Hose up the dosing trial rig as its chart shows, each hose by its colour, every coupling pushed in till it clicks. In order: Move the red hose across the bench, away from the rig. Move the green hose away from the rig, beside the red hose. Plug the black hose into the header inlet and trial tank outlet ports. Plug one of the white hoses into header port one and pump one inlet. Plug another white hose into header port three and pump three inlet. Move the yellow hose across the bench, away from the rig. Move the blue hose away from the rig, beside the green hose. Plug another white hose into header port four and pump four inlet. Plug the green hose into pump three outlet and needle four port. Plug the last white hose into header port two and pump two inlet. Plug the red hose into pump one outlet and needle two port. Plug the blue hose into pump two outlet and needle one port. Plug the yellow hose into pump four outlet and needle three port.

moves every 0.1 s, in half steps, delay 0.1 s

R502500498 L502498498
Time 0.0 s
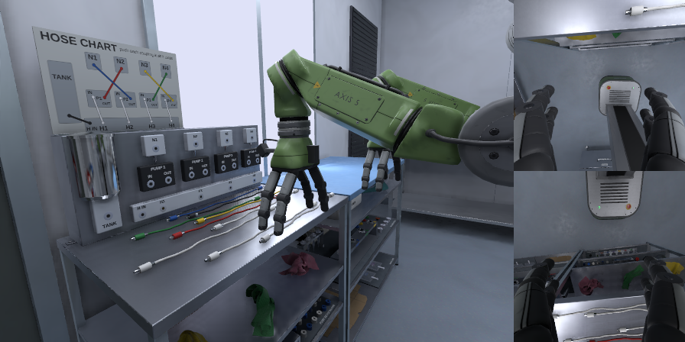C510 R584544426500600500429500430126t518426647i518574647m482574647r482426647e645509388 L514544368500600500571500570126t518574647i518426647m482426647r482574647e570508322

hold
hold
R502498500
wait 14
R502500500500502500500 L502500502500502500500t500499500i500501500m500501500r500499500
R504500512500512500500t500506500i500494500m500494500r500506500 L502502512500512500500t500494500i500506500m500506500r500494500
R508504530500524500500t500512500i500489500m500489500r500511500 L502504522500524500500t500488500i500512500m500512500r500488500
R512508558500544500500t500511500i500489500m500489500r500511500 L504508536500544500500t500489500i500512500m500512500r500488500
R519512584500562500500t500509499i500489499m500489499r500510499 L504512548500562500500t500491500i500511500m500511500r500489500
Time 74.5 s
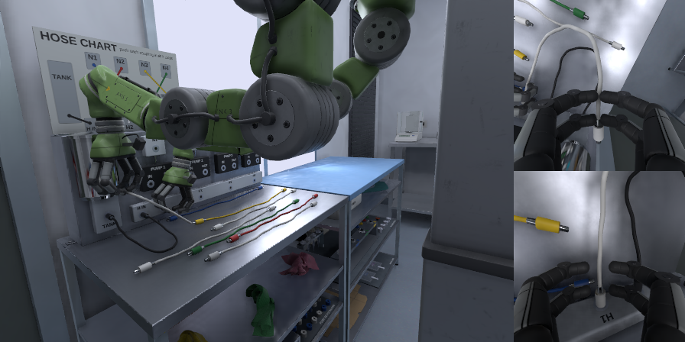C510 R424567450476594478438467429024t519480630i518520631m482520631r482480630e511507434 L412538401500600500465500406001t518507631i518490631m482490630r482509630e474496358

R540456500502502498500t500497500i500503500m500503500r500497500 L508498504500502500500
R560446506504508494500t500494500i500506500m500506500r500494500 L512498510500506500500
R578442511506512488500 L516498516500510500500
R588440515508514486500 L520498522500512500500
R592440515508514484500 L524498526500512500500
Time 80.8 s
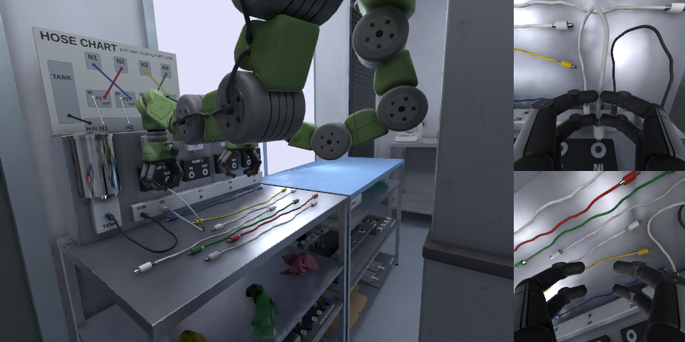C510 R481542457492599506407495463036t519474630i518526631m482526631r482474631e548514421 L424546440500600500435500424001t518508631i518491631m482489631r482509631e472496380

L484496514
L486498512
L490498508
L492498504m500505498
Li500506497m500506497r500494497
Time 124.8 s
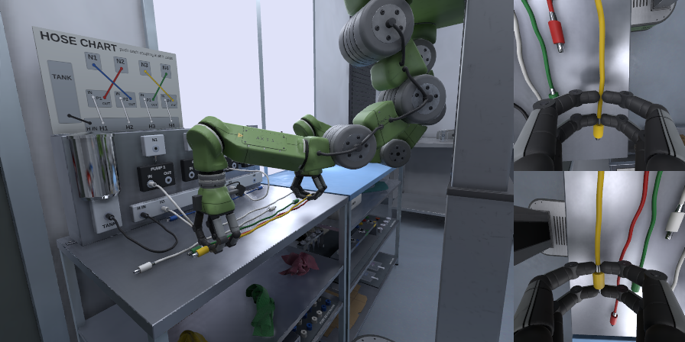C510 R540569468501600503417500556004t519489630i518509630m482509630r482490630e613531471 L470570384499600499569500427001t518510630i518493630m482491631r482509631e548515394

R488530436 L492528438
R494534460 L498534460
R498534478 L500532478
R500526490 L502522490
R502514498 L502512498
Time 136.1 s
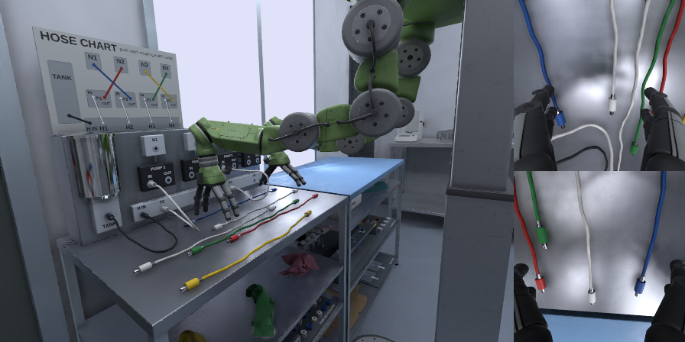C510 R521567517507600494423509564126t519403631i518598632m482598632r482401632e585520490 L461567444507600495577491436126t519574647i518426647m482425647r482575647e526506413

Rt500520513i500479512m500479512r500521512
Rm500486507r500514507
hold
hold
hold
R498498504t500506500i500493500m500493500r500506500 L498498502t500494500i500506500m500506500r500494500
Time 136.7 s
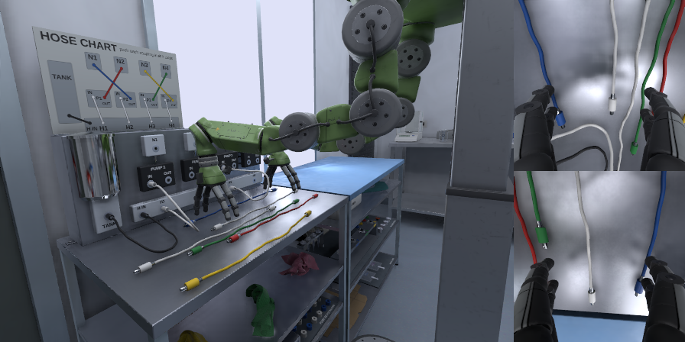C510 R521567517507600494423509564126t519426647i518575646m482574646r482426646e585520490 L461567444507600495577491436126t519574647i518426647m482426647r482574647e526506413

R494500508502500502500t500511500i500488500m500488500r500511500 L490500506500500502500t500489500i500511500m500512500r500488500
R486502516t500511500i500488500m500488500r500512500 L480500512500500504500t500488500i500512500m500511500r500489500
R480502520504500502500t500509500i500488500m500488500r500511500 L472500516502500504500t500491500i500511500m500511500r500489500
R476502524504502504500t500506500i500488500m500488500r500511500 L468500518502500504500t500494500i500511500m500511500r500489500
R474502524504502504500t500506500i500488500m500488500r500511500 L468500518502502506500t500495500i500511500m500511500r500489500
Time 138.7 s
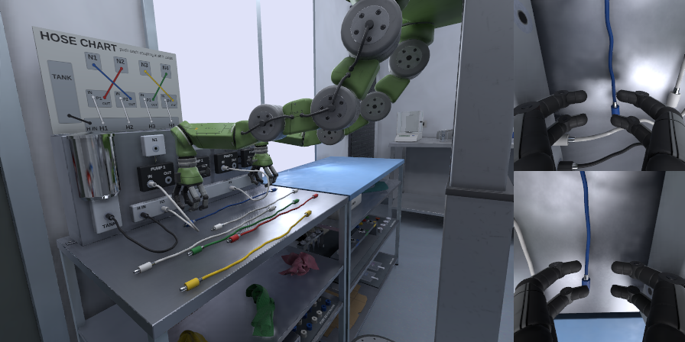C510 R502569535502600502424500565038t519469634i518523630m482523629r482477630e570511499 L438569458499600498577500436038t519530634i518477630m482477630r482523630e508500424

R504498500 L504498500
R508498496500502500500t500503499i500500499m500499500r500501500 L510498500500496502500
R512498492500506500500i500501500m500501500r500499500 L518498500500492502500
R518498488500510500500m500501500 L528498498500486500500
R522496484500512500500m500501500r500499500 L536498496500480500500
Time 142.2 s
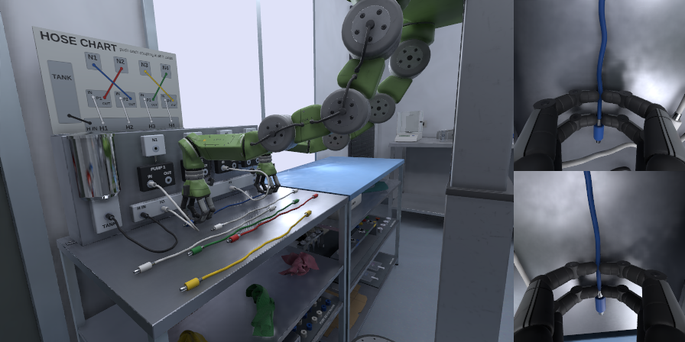C510 R506579531502600502432500573002t519490629i518508628m482509629r482491629e574517496 L444579455498600498586501448002t519510631i518492631m482490630r482510630e513507421

Rt500505497 Li500510494
Ri500493497 L504500500m500509495
R504494500 L504494500
R508486500 L506486498
R516476498m500491496 L516474498
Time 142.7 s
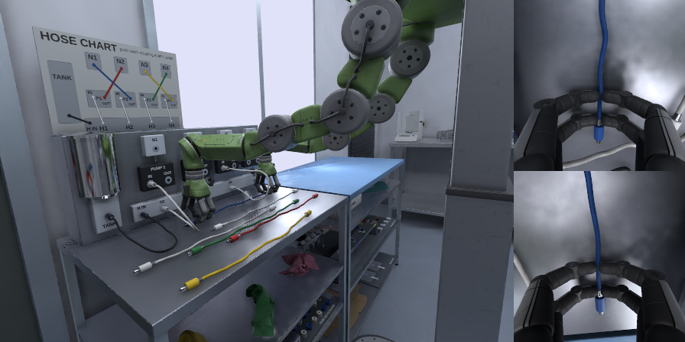C510 R506579531502600502432500573001t519490630i518507629m482509630r482491630e575517496 L444579455498600498586500448001t519509631i518492631m482491630r482510630e514507421

R530468494 L530468496
R546468488r500510495 L546470488
R556476478m500491495 L558474478
R562484466 L564482466
R564490458 L564488458
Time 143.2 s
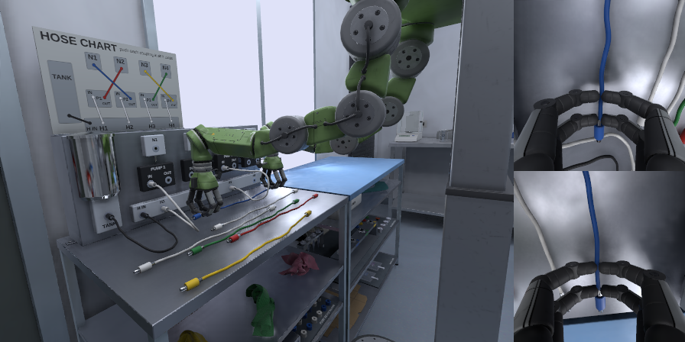C510 R515572528501600502432500573001t519490630i518507629m482509630r482491630e583521493 L453572452498600498586501448001t519509631i518492631m482491630r482510630e523508417

R564494454 L562492454
R564494452 L562494452
R562494450 L562496450
R558496446 L558496446
R544496434 L546496434
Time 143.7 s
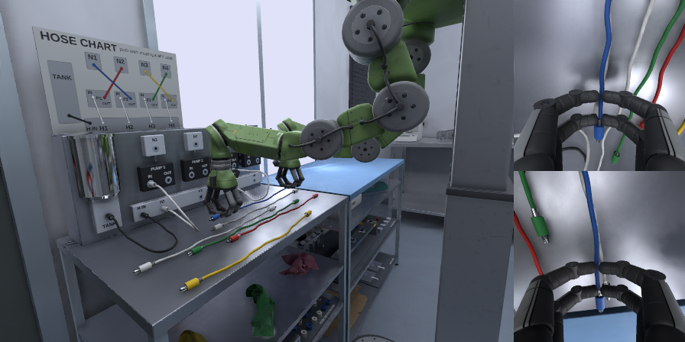C510 R531570516501600502432499573001t519490630i518507629m482509630r482491630e599528484 L469570440497600498586501448001t519509631i518492631m482491630r482510630e540511406

R529496420500498498500 L529496420500502498500
R513498402 L511498404500504498500
R503500392498498498500 L497498392498504498500e518512480
R499502390498498500500e514502478 L493502390498504498500
R497508398498498500500e512500480 L495508398498504500500
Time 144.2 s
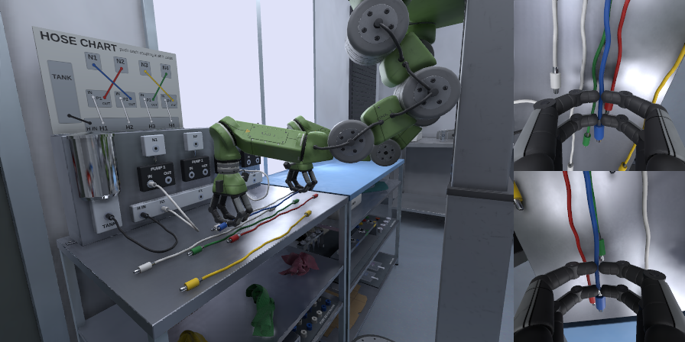C510 R538569493502600502431499572001t519490630i518507629m482509630r482491630e609530475 L476569417498600499584501446001t519509631i518492631m482491630r482510630e551513398

R497520418 L497518418498504500500
R500532440 L500532440
R502536464 L500536466
R502532482 L502534484
R502522492 L502524494
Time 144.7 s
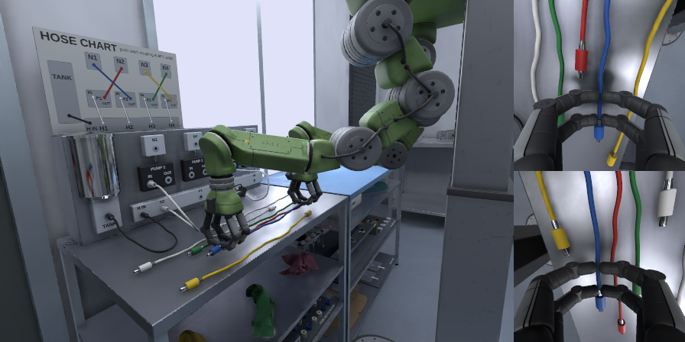C510 R537575473502600502430500572001t519490630i518507629m482509630r482491630e611533472 L474575397499600499583500444001t519509631i518492631m482491630r482510630e552517396

R502512498 L502512498
hold
hold
hold
hold
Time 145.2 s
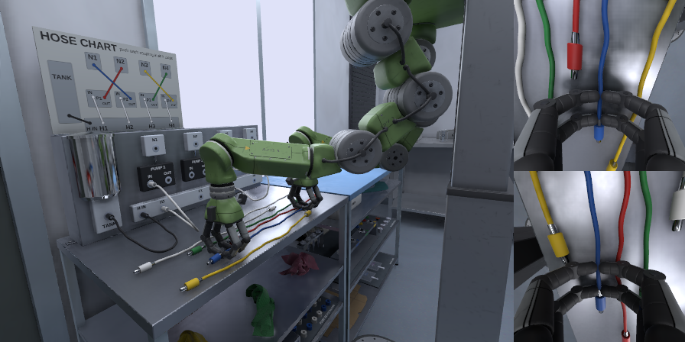C510 R537578472502600502430500572001t519490630i518507629m482509630r482491630e611534471 L474579396499600498583500444001t519509631i518492631m482491630r482510630e552518396

hold
R502500500
R502502502 L502500502
hold
hold
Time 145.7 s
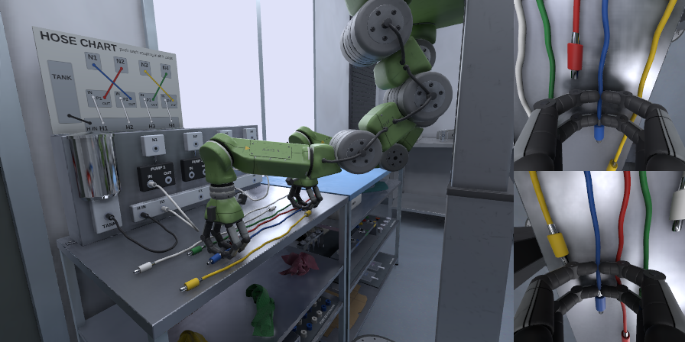C510 R537579472502600502430500572001t519490630i518507629m482509630r482491630e611534472 L474579396499600498583500444001t519509631i518492631m482491630r482510630e552518396

hold
Lm500508495
Rt500501499i500499499m500497498r500504498 Lt500498498i500503497m500503498r500496498
Rt500495500i500506501m500505500r500496500 Lt500505499i500495499m500495499r500504499
Rt500492500i500511501m500509500r500491500 L502498500t500508500i500490500m500491501r500508501
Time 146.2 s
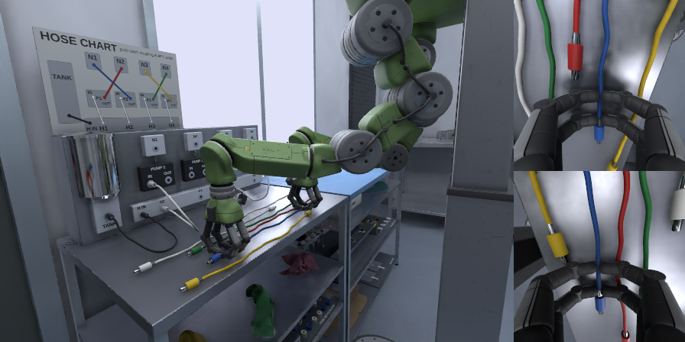C510 R537579472502600502430500572001t519490630i518507629m482509630r482491630e611534472 L474579396499600498583500444001t519509631i518492631m482491630r482510630e552518396

Rt500493501i500511502m500509501r500491501 Lt500508500i500490500m500491500r500509500
Ri500510502 Lm500494501r500506501
Ri500507501m500502500 Li500497500
Rr500499500
Ri500503500
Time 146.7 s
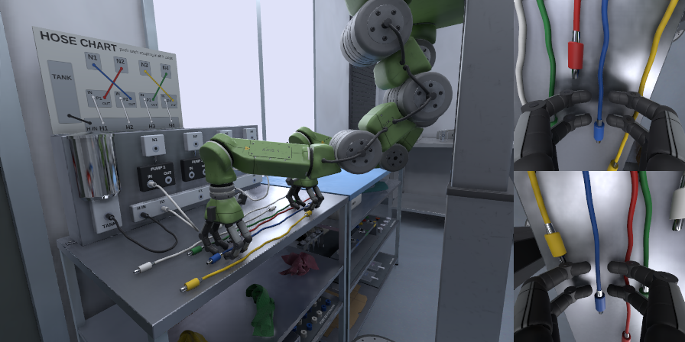C510 R537579472502600502430500572021t519482631i518519631m482518631r482482631e611534472 L474579396499600498583500444021t519518630i518482631m482482631r482518630e552518396

Ri500501500 Lt500499500
R502496498 L502494500
R502490498i500499500 L502488502
R502482502i500497500 L502480502
R502466506500498500500 L502466504
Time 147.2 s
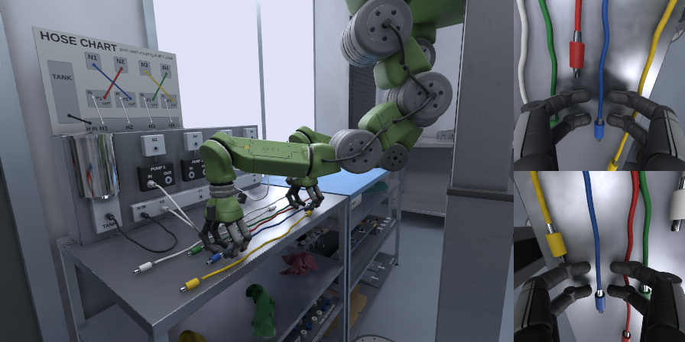C510 R537578472502600502430500572024t519482631i518521631m482518630r482481631e611534472 L474578396499600498583500444020t519518630i518482631m482482631r482518631e552518396

R498456516t500496500i500502500m500505500r500496500 L498456516500502500500t500504500i500496500m500496500r500504500
R490454540498496502500t500492500i500507500m500508500r500493500 L492454538502504498500t500508500i500492500m500492500r500508500
R484458566498494502500r500493500 L486458560
R481460586498492502500i500504500 L485460580502504498500
R483460598498492502500 L487462592
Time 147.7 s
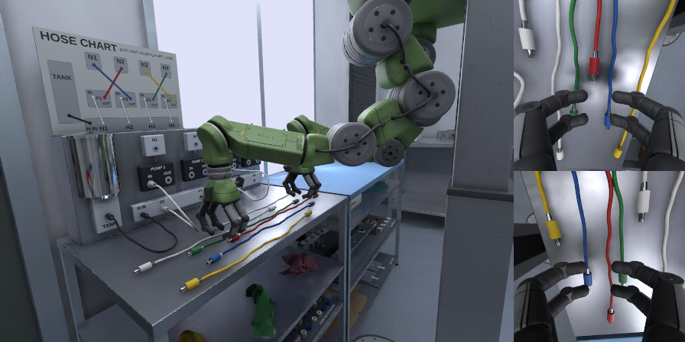C510 R535567481501600501428500570033t519475631i518525631m482524630r482476631e607529473 L472568404499600499582500443033t519524630i518476631m482476631r482524631e549513397

R489458602500492500500 L493464594502504500500
R495458602502492500500 L499464594502504500500
R497458598502492500500 L501464592502504500500e472486528
R497468590502494500500 L501474584502504500500e472494528
R496496570502496500500 L498498568
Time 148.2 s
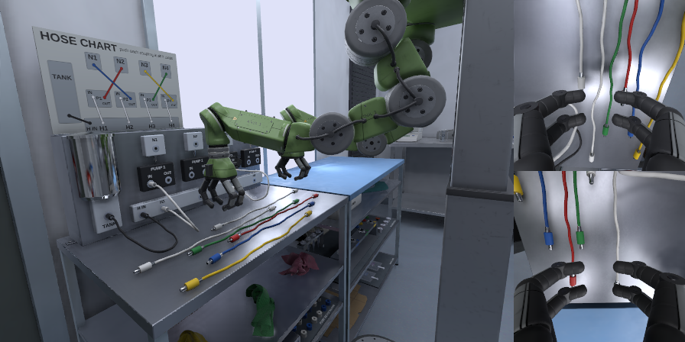C510 R531557508500600499423501564036t519474631i518526631m482526630r482474631e599520482 L470558430500600499580500440036t519526630i518474631m482474631r482526631e541508403

R498530550504496500500 L498526548500502500500
R498556530 L498548528498502502500
R498562514504498500500 L500554514
R500548506 L502544508500502502500
R502530502502500500500 L502524504
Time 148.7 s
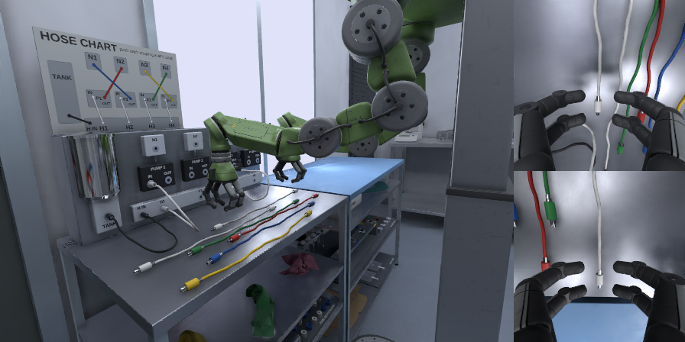C510 R530565521501600501421501561036t519474631i518526631m482526630r482474631e596523486 L469566442500600498579499438036t519526630i518474631m482474631r482526631e538510408

L502510502
R502502500 L502502500
R502500500
hold
R502500498t500505500i500496500m500496500r500504500 L502500500t500495500i500504500m500504500r500496500
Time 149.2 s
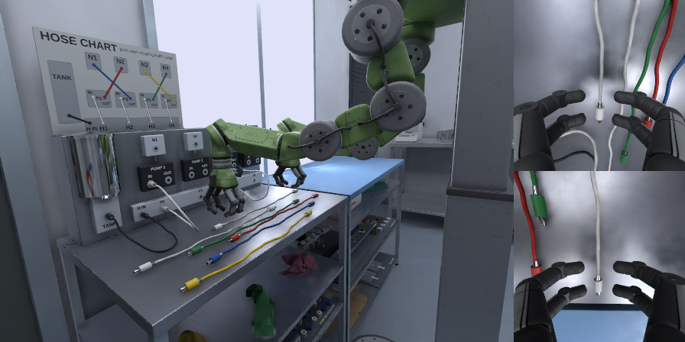C510 R530569521501600502421500561036t519474631i518526631m482526630r482474631e596525486 L469569443499600498578500438036t519526630i518474631m482474631r482526631e538512408

R504508498t500507500i500495500m500495500r500505500 L504508500t500494500i500505500m500505500r500495500
R504516500i500495500r500505500 L504516500500498502500i500505500m500505500r500495500
R506524500i500495500m500495500r500505500 L504526500i500505500m500505500r500495500
R506530498502502500500i500495500m500495500r500505500 L504532500i500505500m500505500r500495500
R504530498t500501500 L504530500t500499500
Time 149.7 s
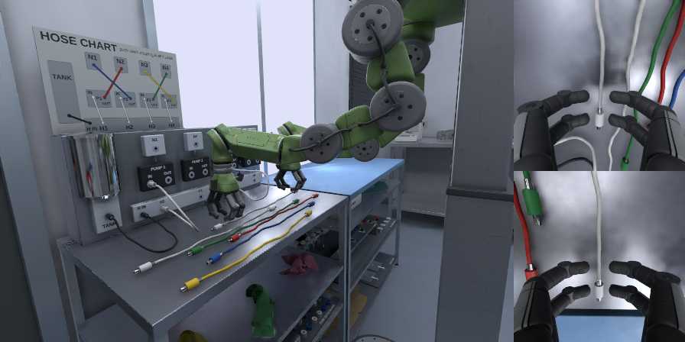C510 R531573521502600502421500561024t519480631i518520631m482521630r482479631e597527486 L469573443498600498579500438025t519520630i518479631m482479631r482521631e539513408

R504524500t500502500i500498500 L504524500t500498500
R504518500t500501499i500497499m500497499r500504499 L502518500t500501500i500502499m500502499r500498499
R502512498t500499500i500500499m500500501r500501500 L502512500t500501500i500501500m500501500r500499500
R502506498t500501500i500501500m500501500r500499500 Lt499500500i500501500m500501500r500499500
Ri500501501m500501501r500499500 Lt500497499i500504498m500504498r500496498
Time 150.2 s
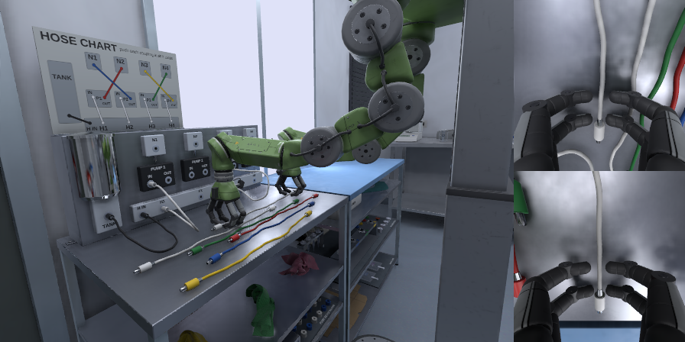C510 R531579521502600502421500562018t519482630i518516630m482516630r482484631e598529485 L469579443498600498579500438020t518520630i518484630m482483630r482517630e539516408

Ri500501501r500499500 Lt500494498i500507497m500508496r500492496
Rt500503501i500497501m500496500r500504500 Lt500494498i500508496m500509496r500491496
Rt500505501i500496501m500495500r500505500 Lt500495499i500507498
Ri500496501m500495500r500505500 Lt500496499i500505499m500505499r500495499
Rt500503500i500495500m500495500r500505500 Lt500496500m500505499r500495499
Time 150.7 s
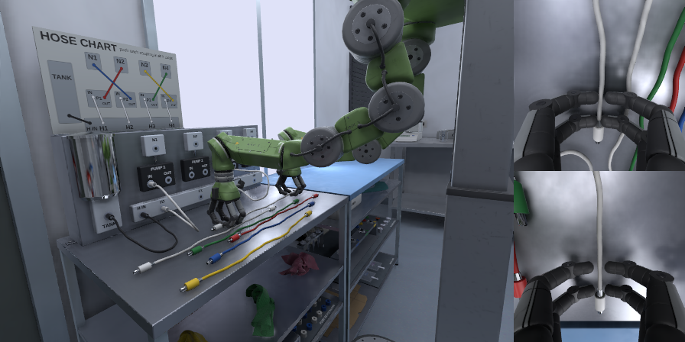C510 R531579521501600502421500562013t519486630i518515630m482515631r482486631e598529485 L469579443498600498579500438007t518514628i518491627m482490627r482510627e539516408

Rt500503500i500495500m500495500r500505500 Lt500496500i500503500m500506499r500494499
Ri500495500m500495500r500505500 Lt500496499i500504499m500507498r500493498
Rt500503501i500496501m500500499r500500499 Lt500496499i500505499
Rt500504500i500495500m500500499r500500499 Lt500495498i500505498m500508497r500492497
Ri500495500 Li500505498
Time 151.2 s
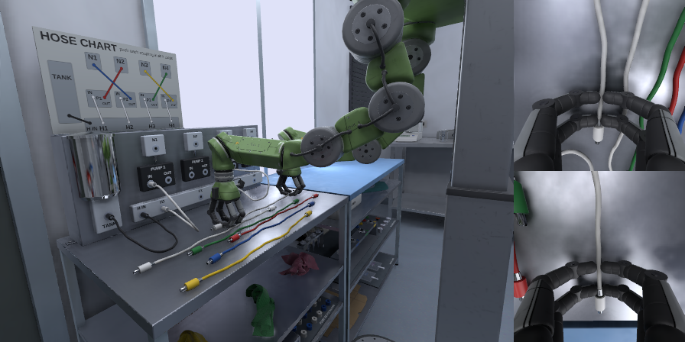C510 R531579521501600503421499562003t519490631i518509631m482511631r482489631e598529485 L469579443498600498579500438002t518511629i518493628m482491629r482509629e539516408

Rt500505500i500497500 Li500506498
Rt500502498i500496497m500496498r500504498 Lm500508497r500491497
R504504498t500504497i500493495m500493496r500507496 L502500498t500495498
R504498500t500505496i500489494m500490495r500510495 L502494498i500506497m500509496r500491496
R506488498 L504486496t500494497
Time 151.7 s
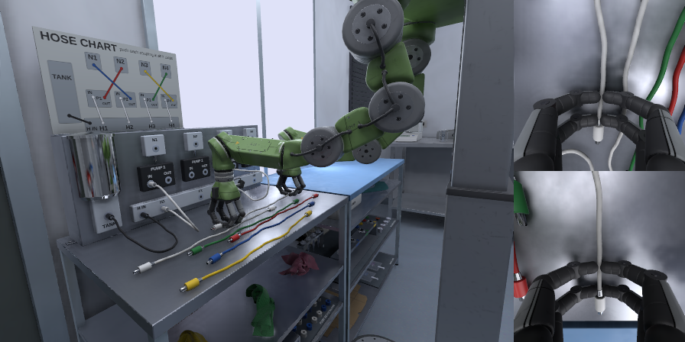C510 R531579521501600502421500562002t519491630i518509630m482510630r482490630e598529485 L469579443498600498579500438001t518511630i518493629m482491630r482509630e539516408

R510472492 L508472492i500507497r500491496
R520462484 L518462484
R534462474 L536462472r500490495
R544466466498496500500 L546464468500502500500m500510495
R538468470498486500500 L544462480500510500500
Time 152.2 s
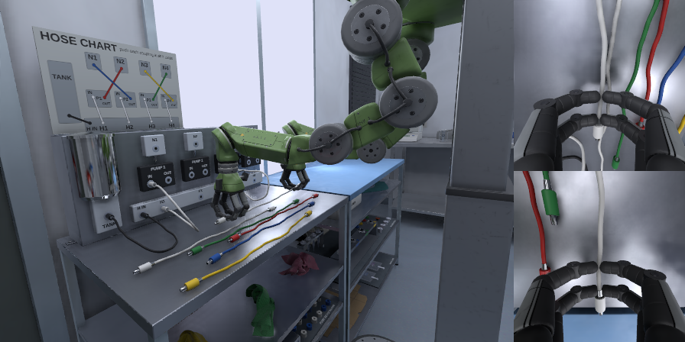C510 R536571517501600502421499562001t519491630i518508631m482510630r482490630e602528483 L474571439498600498579501438001t518511630i518493629m482491630r482509630e544514405

R522466478498472498500 L536456500502522502500
R502458492498458498500 L526446524502534502500
R490452504498448500500 L516438542502542504500
R486448508498444500500 L512432552504546504500
R486448508498444500500 L514432554504548504500e488490516
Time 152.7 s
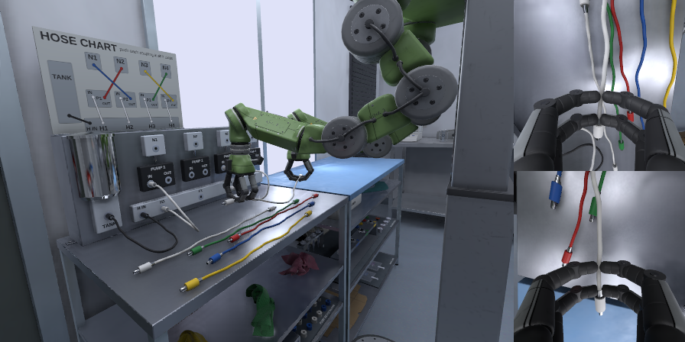C510 R539562513500600501406500535001t519491631i518508631m482510630r482490630e605523481 L481559442494600501562504422001t518511631i518493629m482491630r482509630e550510403

R486450506498444498500e490474506 L514434552504548504500e482496520
R484460508500444496500 L512444552502546502500
R478478514502444492500 L510458552500544500500t500495497i500505497m500508496r500492496
R474492518504444488500 L506470554498544498500t500496498i500504498m500506497r500494497
R472506520506446486500 L504482554496544496500
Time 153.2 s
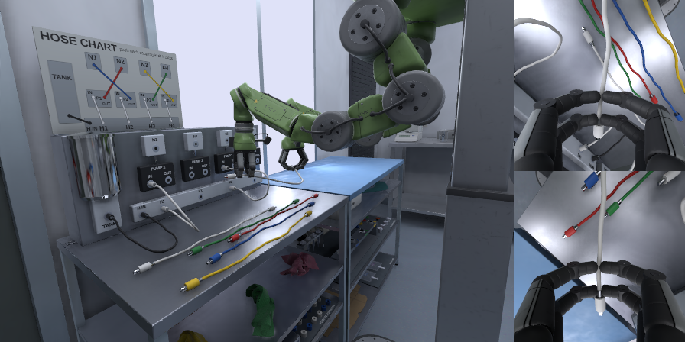C510 R534551516503600501401503483001t519491631i518508631m482510630r482490630e598514484 L484543457493600506522507403001t518511631i518493629m482491630r482509630e546507408

R472512522508446486500 L502486554494544496500
R472514522508446488500 L502486554494544496500
R470516522510448488500 L502486552494542496500
R466522524510454486500 L498488550496538496500
R456528528510464484500 L492490546498530498500
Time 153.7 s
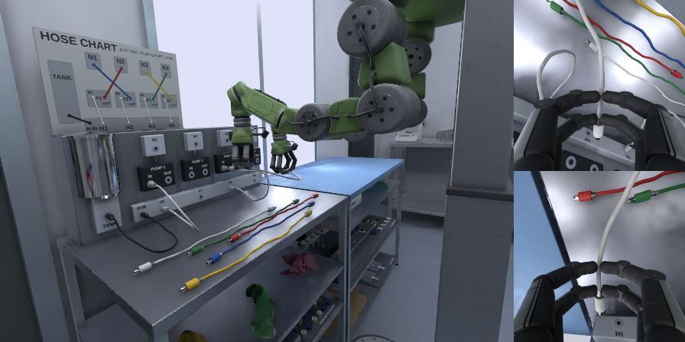C510 R525555524514598514427520435001t519491631i518508631m482510630r482490630e588509487 L485539473499600501478501403001t518511631i518493630m482491631r482509631e538501419

R440538536510480486500 L482494538498518500500e474478534
R434544542510492488500 L476498528500508500500
R442540542508498494500 L480498518
R458532536504500498500 L490496508r500493497
R478522526502500502500 L500496500
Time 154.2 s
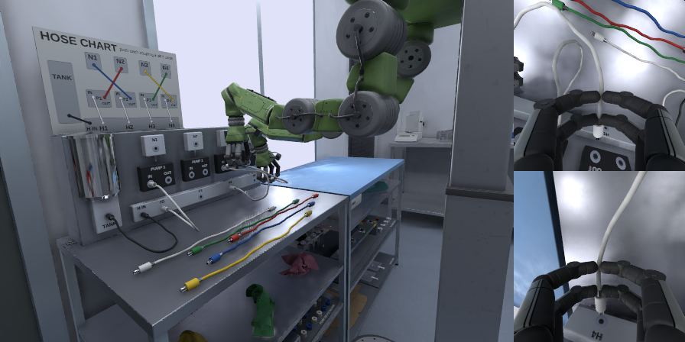C510 R510565535525594522440533427001t519491631i518508631m482510630r482490630e569505492 L479538482500600500466500406001t518511631i518493630m482491631r482509631e532497427

R490512518 L504496498
R498508510
R500504506
hold
hold
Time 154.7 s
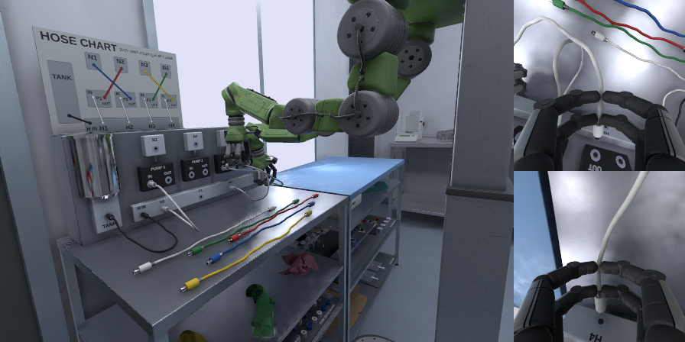C510 R507569538524594523440533427001t519491631i518508631m482510630r482490630e564503495 L480538482500600500466500406001t518510631i518493630m482491631r482509631e531497427

hold
hold
hold
hold
R504496498 L504498498
Lm500508496r500493496
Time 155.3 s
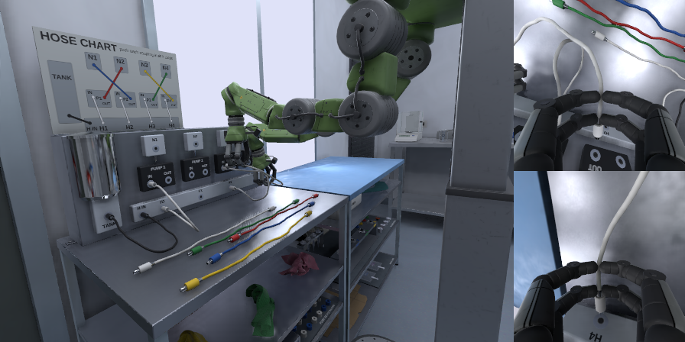C510 R507569538524594523439533428001t519491631i518508631m482510630r482490630e564503495 L479538482500600500466500406001t518510631i518493630m482491631r482509631e531497427

Lt500495497i500506497r500492496
Lt500494497i500507497m500509495r500491495
Lt500494496i500508496m500510494r500490495
hold
R502498500 Lt500493496m500511494
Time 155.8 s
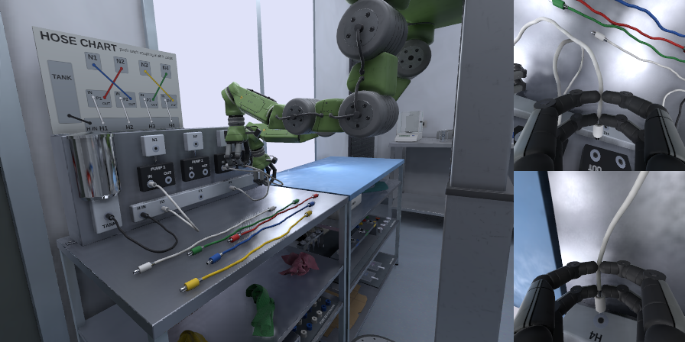C510 R507568538524594523439533428001t519491631i518508631m482509630r482490630e565503495 L480538481500600500466500406001t518510631i518493630m482491631r482509631e531497427

R496500506502500502500 Lr500490494
R488500512
R484498514502502502500
R486498514 Li500509495r500489494
R490498508
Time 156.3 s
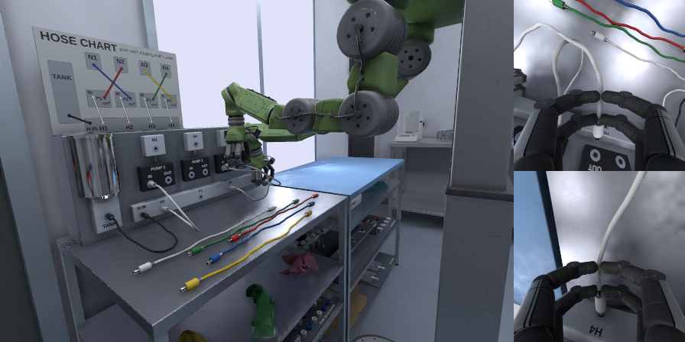C510 R504569541523594524439533429001t519491631i518508631m482509630r482490630e562501497 L480538481500600500466500406001t518510631i518493630m482491631r482509631e531497427

R494496506
R498496504
hold
hold
R494496506
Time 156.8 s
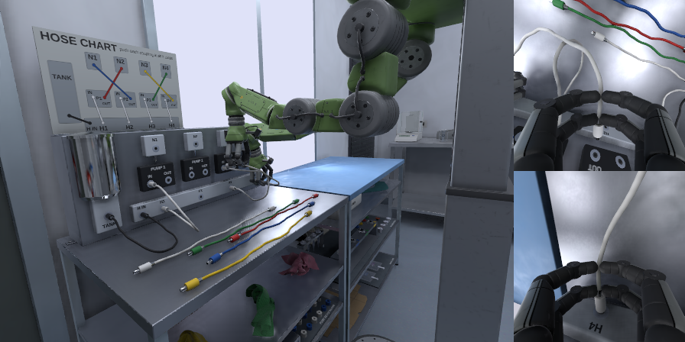C510 R503569542523594524438533429001t519491631i518508631m482510630r482490630e560499498 L480538481500600500466500406001t518510631i518493630m482491631r482509631e531497427

R488494510t500509494i500486491m500487492r500514492
R488492512t499512492i500482488m500483489r500518489
R490492510m500482489
Ri500482488r500518489
hold
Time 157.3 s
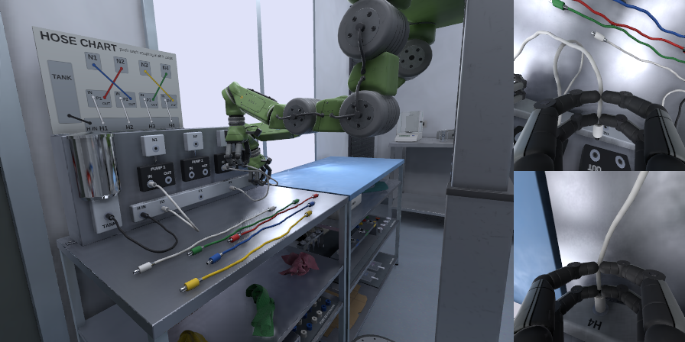C510 R502569543523594524438533429000t518492630i518508630m482509630r482491630e557496499 L480538481500600501466500406001t518510631i518493630m482491631r482508631e531497427

hold
Rt500510493i500484489m500485490r500515490
R498494506t500501497i500495495m500495496r500505496
Rt500492500i500507500m500507500r500494500
Rt500488501i500512501m500511501r500489501
Rt500488501i500513501m500511501r500489501
Rt500494501m500509501r500491501
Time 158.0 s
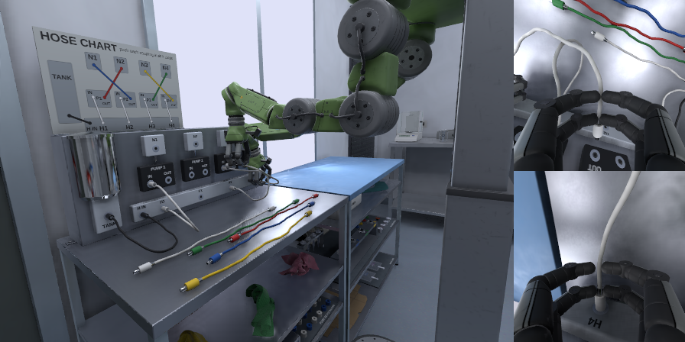C510 R501569543523594524439533429007t518488630i518510630m482512630r482488630e557496499 L480538481500600500466500406001t518510631i518493630m482491631r482508631e531497428

R504496498t500499500i500503500m500503500r500497500
Rm500499500
R506496496m500498500r500501500
R508498496
R508496494r500501500
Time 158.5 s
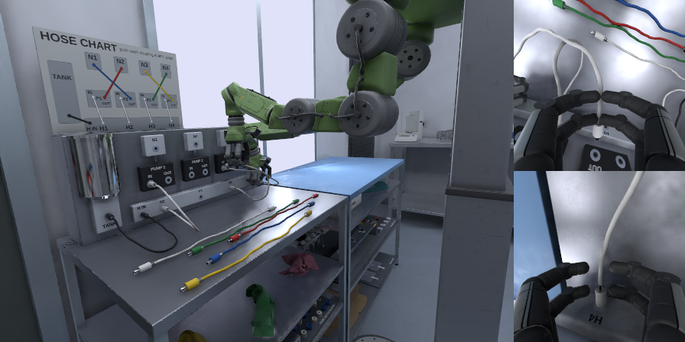C510 R501568544523594524438533429025t518480631i518521631m482520631r482479631e557496499 L480538481500600500466500406001t518510631i518493630m482491631r482508631e531497427

R508490490
R512478488 L504498500
R520464484498502502500 L506498502
R538450490496506504500t500494500i500506500m500506500r500494500 L512498508502504500500
R562444502494510506500 L520498518502508498500
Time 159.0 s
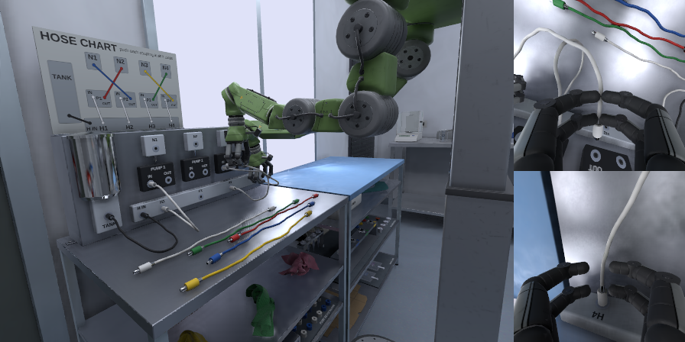C510 R502565542522594524438533428025t518480631i518520631m482520631r482480631e561499497 L480538482500600500466500406001t518510631i518493630m482491631r482508631e532497427

R582442513492514508500i500505500r500495500 L526498526504512498500
R594442519490516510500 L528498532504512498500
R598446521490518510500 L532498536506512498500
R596452521490520510500 L534498542506514498500
R592462517492520512500 L540500556508514498500
